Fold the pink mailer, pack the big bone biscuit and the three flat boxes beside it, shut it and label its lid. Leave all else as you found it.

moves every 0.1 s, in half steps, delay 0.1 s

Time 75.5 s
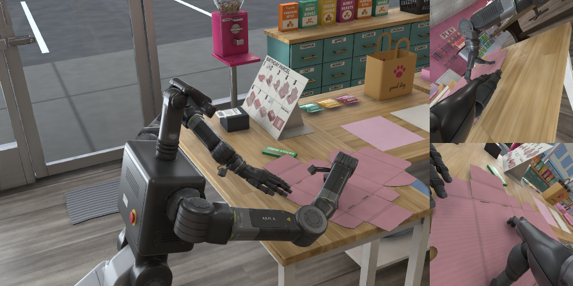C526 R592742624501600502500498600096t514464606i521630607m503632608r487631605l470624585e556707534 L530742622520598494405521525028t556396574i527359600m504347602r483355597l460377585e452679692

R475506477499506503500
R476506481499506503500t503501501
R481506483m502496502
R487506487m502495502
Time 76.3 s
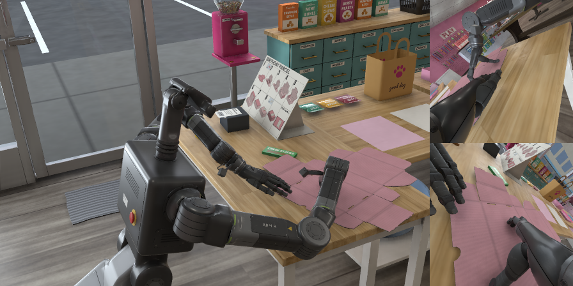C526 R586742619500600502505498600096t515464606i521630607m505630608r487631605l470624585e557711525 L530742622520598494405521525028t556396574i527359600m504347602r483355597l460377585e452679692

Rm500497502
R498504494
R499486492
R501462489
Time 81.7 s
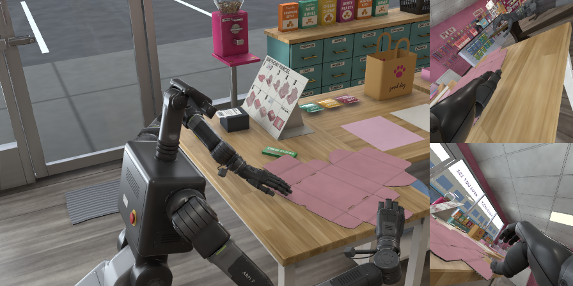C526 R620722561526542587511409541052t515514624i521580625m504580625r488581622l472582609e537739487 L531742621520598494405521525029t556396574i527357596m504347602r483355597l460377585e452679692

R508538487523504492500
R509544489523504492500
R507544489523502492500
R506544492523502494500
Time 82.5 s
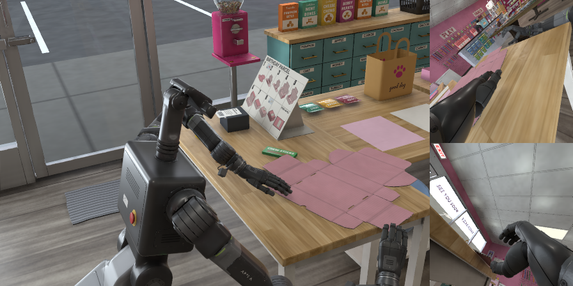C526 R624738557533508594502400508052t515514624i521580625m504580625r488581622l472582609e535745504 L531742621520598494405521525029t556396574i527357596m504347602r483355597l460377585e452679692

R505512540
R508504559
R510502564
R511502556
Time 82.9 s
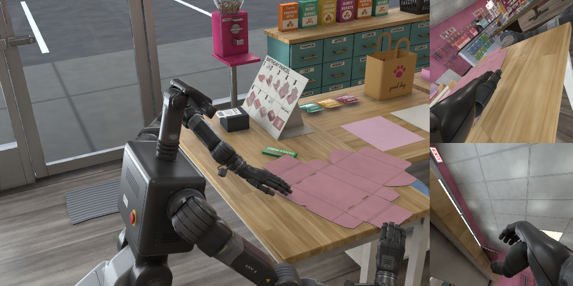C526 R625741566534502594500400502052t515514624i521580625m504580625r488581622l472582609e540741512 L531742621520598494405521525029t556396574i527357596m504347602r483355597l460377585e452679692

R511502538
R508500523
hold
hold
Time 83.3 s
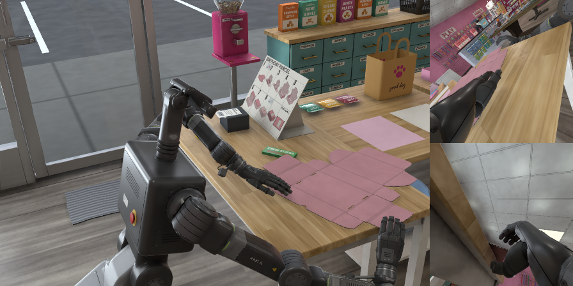C526 R628741574534502594500400503052t515514624i521580625m504580625r488581622l472582609e545734518 L531742622520598494405521525029t556396574i527357596m504347602r483355597l460377585e452679692

hold
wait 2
R497494497
hold
hold
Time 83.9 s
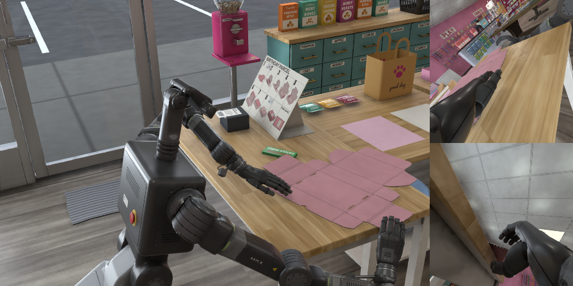C526 R628741573534503594500400503052t515514624i521580625m504580625r488581622l472582609e545734518 L530742622520598494405521525029t556396574i527357596m504347602r483355597l460377585e452679692

hold
Rt500505500i500495500m500495500r500495500l501494500
hold
Ri500495500r500495500l500494500
Rt500504500i500495500m500495500r500495500l500495500
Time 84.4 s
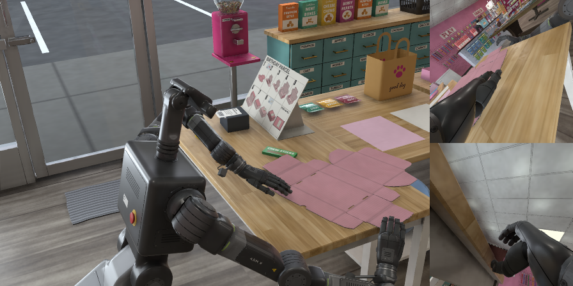C526 R628741573534503594500400503045t515517624i521577625m504577625r488577622l473578609e545735518 L530742622520598494405521525029t556396574i527357596m504347602r483355597l460377585e452679692

Rt500504500i500496500r500495500l500495500
Rt500504500i500496500m500496500r500495500l500495500
Rt500504500i500496500m500496500r500495500l500495500
Rt500504500i500496500m500496500r500495500l500495500
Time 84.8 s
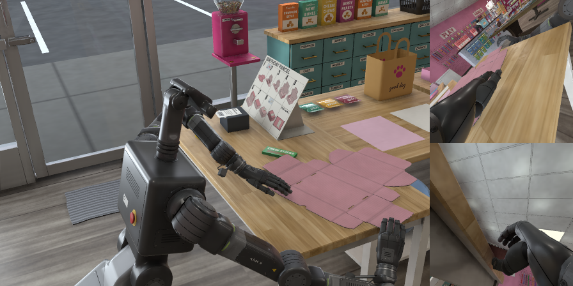C526 R628741573534503594500400503036t515521624i521572625m504572625r488572622l473572609e545735518 L530742622520598494405521525029t556396574i527357596m504347602r483355597l460377585e452679692

Rt500504500i500496500m500496500r500495500l500495500
Rt500505500i500496500m500496500r500495500l500495500
Rt500505500i500496500m500496500r500495500l500495500
Rt500505500i500496500m500496500r500495500l500495500
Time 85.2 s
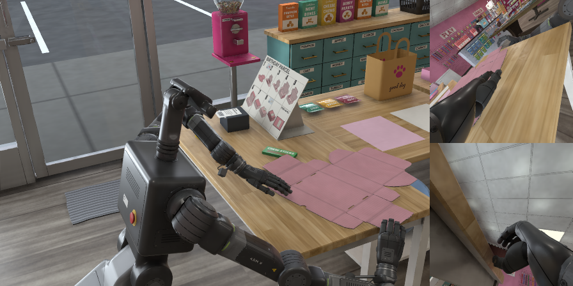C526 R628741573534503594500400503026t515526624i521567625m504567625r488566622l472566609e545735518 L530742621520598494405521525029t556396574i527357596m504347602r483355597l460377585e452679692

Rt500505500i500496500m500496500r500495500l500495500
Rt500505500i500496500m500496500r500495500l500495500
Rt500505500i500496500m500495500r500495500l500495500
Rt500505500i500495500m500495500r500495500l500495500
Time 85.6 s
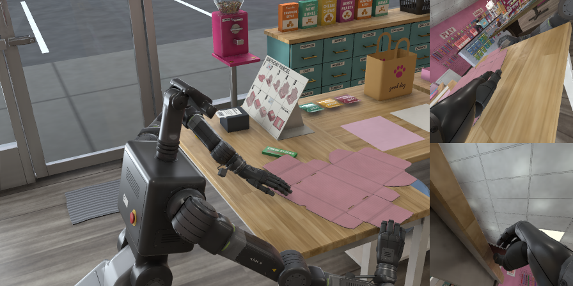C526 R628741573534503594500400503015t515532625i521562625m504562625r488559622l472559609e545735518 L530742621520598494405521525029t556396574i527357596m504347602r483355597l460377585e452679692

Rt499505500i500495500m500495500r500495500l500495500
Rt499505500i500495500m500495500r500495500
Rt500505500i500495500m500495500
Ri500495500m500495500r500499500
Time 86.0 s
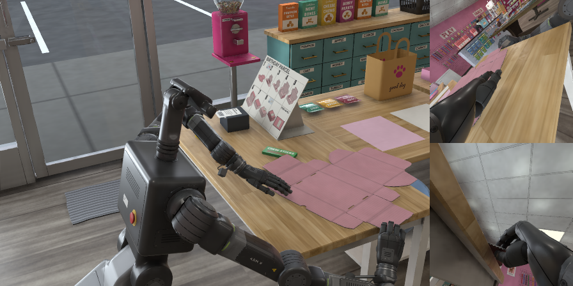C526 R628741573534503594500400503004t515537625i521556625m504556625r488554622l472554609e545735518 L530742621520598494405521525029t556396574i527357596m504347602r483355597l460377585e452679692

Rt500503499i500498500m500499500r500499499l500498500
Rt501515494i500494497m500498498r500497499
Rt503527488i499488494m500495496r500496498
Rt504534482i499484492m501491495r501495498
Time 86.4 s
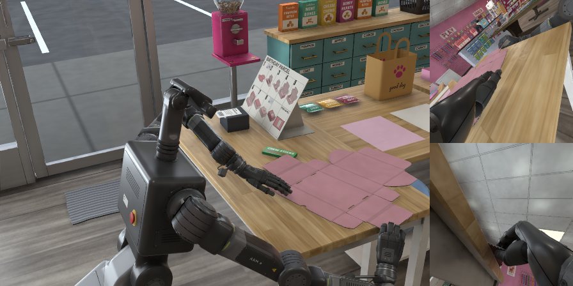C526 R628741573534503594500400503000t515539625i521553625m504554625r487552622l472552609e545735518 L530742621520598494405521525029t556396574i527357596m504347602r483355597l460377585e452679692

Rt504532483r501495498
Rt504531484i497484492
R490498495t502531484
R480498490
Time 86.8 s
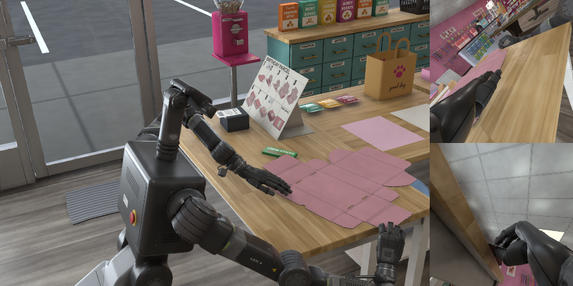C526 R628741573534503594500400503000t517541624i528552625m505553625r488550621l472551609e545735518 L530742621520598494405521525029t556396574i527357596m504347602r483355597l460377585e452679692

R471496484i492484492e456550477
R467494484500500500500
R466494482t501529486i493485492m499492496
R468496481t502530485i496483492
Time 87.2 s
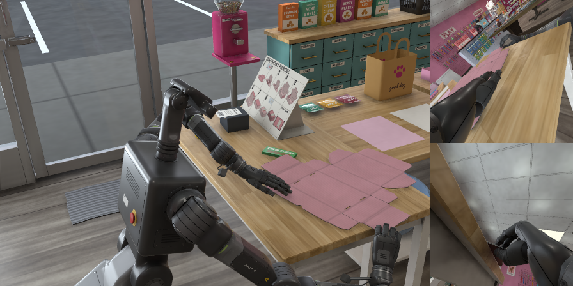C526 R623741571534503594500400503000t517541624i524553625m505553625r488550621l472551609e537744514 L530742621520598494405521525029t556396574i527357596m504347602r483355597l460377585e452679692

R466496480t502531484m500491496
R466496480i502484493
R466496480
R466496482
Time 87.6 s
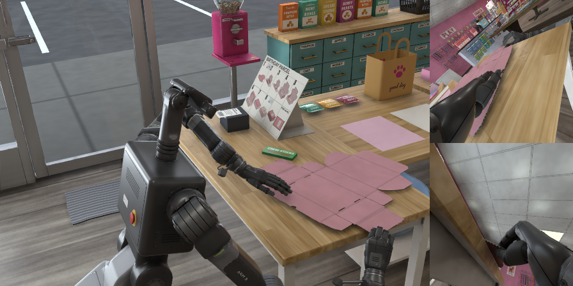C526 R616741567534503594500400503000t516541624i517553625m504553625r488550621l472551609e529751510 L530742622520598494405521525029t556396574i527357596m504347602r483355597l460377585e452679692

R468496481
R471496483e474514479
R476496487
R482496491t501531484i503483492
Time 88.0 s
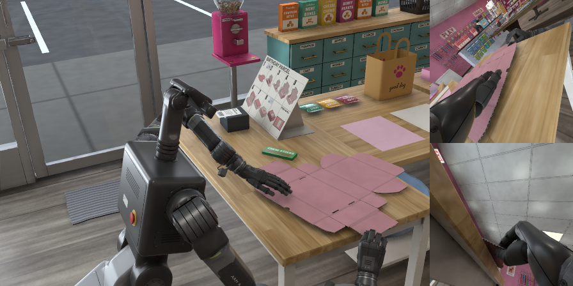C526 R610740563534503594500400503000t516541624i517553625m504553625r488550621l472551609e522755506 L530742622520598494405521525029t556396574i527357596m504347602r483355597l460377585e452679692

hold
hold
hold
R497498499
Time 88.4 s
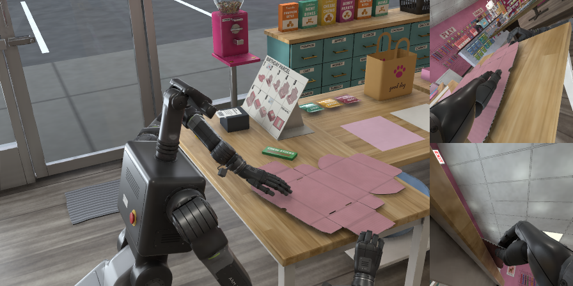C526 R608740562534503594500400503000t516541624i519553625m504553625r488549621l472551609e520756504 L531742621520598494405521525029t556396574i527357596m504347602r483355597l460377585e452679692

hold
R490498495
R480498490501498502500
R471498484501496502500t500530484m501491495
R466496482500496500500
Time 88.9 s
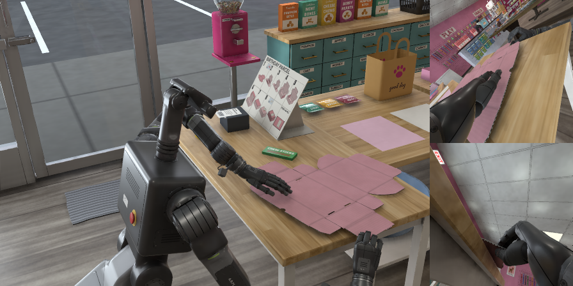C526 R606740561534503594501400503000t516541624i519553625m504553625r488549621l472551609e518757504 L531742621520598494405521525029t556396574i527357596m504347602r483355597l460377585e452679692

R464498481500496500500
R463498479500496500500
R465498478502494499500e475506477
R466498480
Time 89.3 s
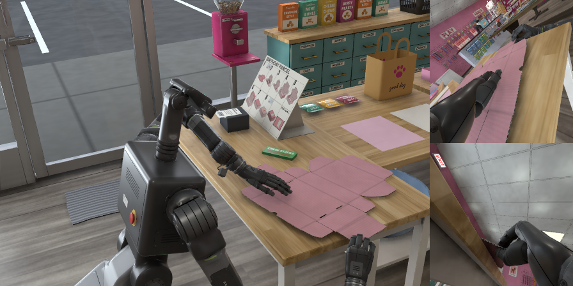C526 R599740557532503595501400503000t516541624i520553625m505553625r488549621l472551609e512759500 L530742621520598494405521525029t556396574i527357596m504347602r483355597l460377585e452679692

R466498482500496500500t499530484r500499500
R466498480500496500500
R466498480500494500500
R463498479
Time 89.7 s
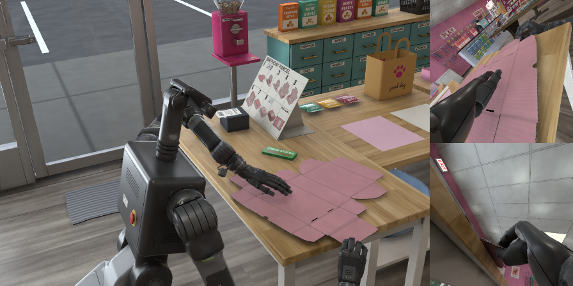C526 R592740553529503596500400503000t516541624i520553625m505553625r487550621l472551609e506761495 L530742621520598494405521525029t556396574i527357596m504347602r483355597l460377585e452679692

R464498481500496500500
R464498481500494500500e470506500
R464496481
R464496481502496499500
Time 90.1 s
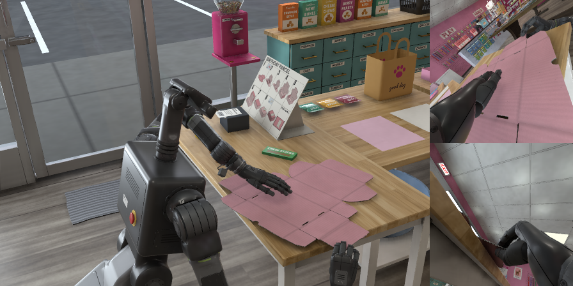C526 R585740549526503596500400503000t516541624i520553625m505553625r487550621l472551609e500762493 L530741621520598494405521525029t556396574i527357596m504347602r483355597l460377585e452679692

R466498482500496500500t498530484r501498499
R469498485500496500500
R475496488500496500500
R480496490
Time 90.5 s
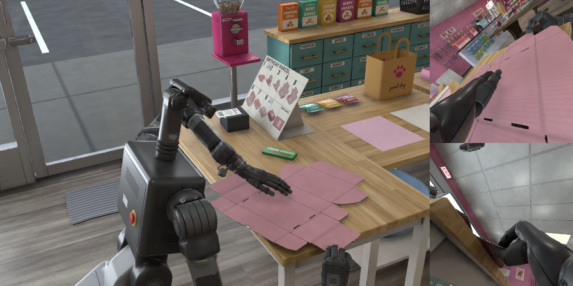C526 R578740545524503597500400503000t516541624i520553625m505553625r488550621l472551609e494762491 L530742621520598494405521525029t556396574i527357596m504347602r483355597l460377585e452679692

hold
hold
hold
hold
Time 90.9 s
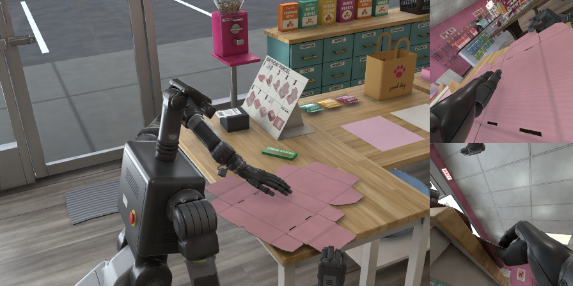C526 R576740544523503597500400503000t516541624i520553625m505553625r488550621l472551609e492763490 L530742621520598494405521525029t556396574i527357596m504347602r483355597l460377585e453679692

R497498499
R497500499t498516494i500491497m500495498r500499500
R499504498t501500500i500499500m500499500r500499500
R500504500t500499500i500501500m500501500r500501500l500501500
R498502501t500499500i500502500m500502500r500502500l500502500
